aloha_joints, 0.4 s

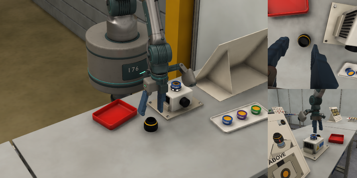R joints 14 41 103 0 36 -8, 569 -132 85, 1 0 -100, 10 100 0, 68. Torso joints 255. Base. Camera 1738 -910 1082, -73 42 -54, 50 86 -1
[0.239, 0.710, 1.796, -0.001, 0.625, -0.139, 0.76, 0.255, 0.000, 0.000, 0.000]

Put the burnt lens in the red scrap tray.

[0.162, 0.570, 1.879, -0.006, 0.691, -0.057, 0.71, 0.255, 0.000, 0.000, 0.000]
